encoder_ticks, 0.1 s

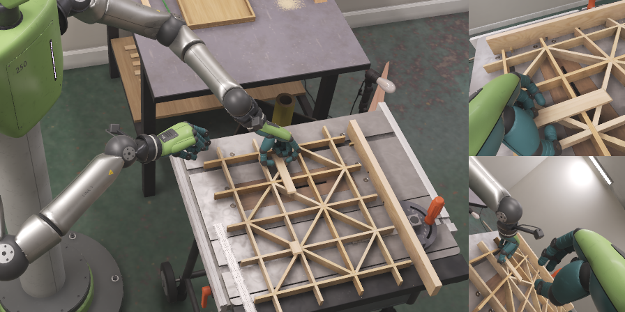R joints 64 35 -71 118 36 -38 23, 515 65 218, 46 39 -80, 30 78 55, 19, tips 15 30 124, 24 64 125, 6 64 125, -10 40 66, -21 39 60. L joints 39 42 -46 89 21 -61 92, 668 278 21, 32 -35 -88, -74 -68 0, 19, tips 17 -23 106, 17 -71 108, 6 -43 74, -10 -40 66, -21 -39 60. Camera 999 -1004 1636, -22 60 -77, 90 44 8
2774,2448,1240,3395,2455,1616,2311,19,15,30,124,24,64,125,6,64,125,-10,40,66,-21,39,60,2493,2522,1521,3065,2288,1351,3099,19,17,-23,106,17,-71,108,6,-43,74,-10,-40,66,-21,-39,60

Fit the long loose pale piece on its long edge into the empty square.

2774,2448,1240,3395,2455,1616,2311,19,15,30,124,24,64,125,6,64,125,-10,40,66,-21,39,60,2493,2522,1521,3065,2288,1351,3099,14,18,-28,106,18,-66,108,6,-43,75,-10,-40,66,-21,-39,60
